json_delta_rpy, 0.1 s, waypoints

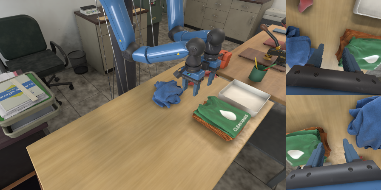R 496 -63 138, 7 7 -99, -100 1 -7, 50. L 499 59 138, 7 -7 -99, 100 0 7, 50. Base. Camera 794 -645 650, -55 50 -66, 67 74 0

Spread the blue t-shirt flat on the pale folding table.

{"right": {"position": {"x": -75.0, "y": -18.5, "z": 11.1}, "rotation": {"roll": -0.1, "pitch": -0.4, "yaw": 0.2}}, "left": {"position": {"x": -69.9, "y": 9.7, "z": 11.0}}, "base": {"forward": 0.0, "left": -0.4, "turn_left": 0.0}}
